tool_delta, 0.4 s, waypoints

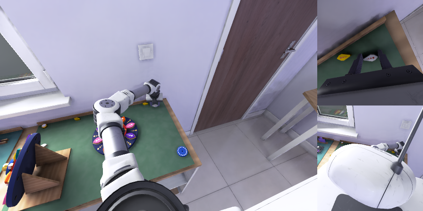R -27 661 673, 1 96 27, 100 -1 -1, 44. Base. Camera 1436, 0 71 71, 100 0 0

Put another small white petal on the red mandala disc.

R500500490500500498512 B500500500
